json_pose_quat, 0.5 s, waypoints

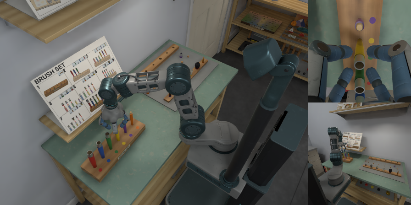R 500 295 172, 1 0 -100, -74 67 0, 42, tips 0 -31 157, 31 0 157, 0 30 158, -31 0 157. Base. Camera -86 751 1184, 39 -52 -76, -80 -60 0
{"arm": {"position": [0.500, 0.295, 0.172], "rotation": [0.003, -0.404, 0.915, -0.001], "gripper": 0.042, "thumb": [0.000, -0.031, 0.157], "index": [0.031, 0.000, 0.157], "middle": [0.000, 0.030, 0.158], "ring": [-0.031, 0.000, 0.157]}, "base": [0.000, 0.000, 0.000]}

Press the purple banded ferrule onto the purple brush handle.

{"arm": {"position": [0.499, 0.295, 0.210], "thumb": [0.000, -0.030, 0.157], "middle": [0.000, 0.031, 0.157], "ring": [-0.031, 0.000, 0.158]}}
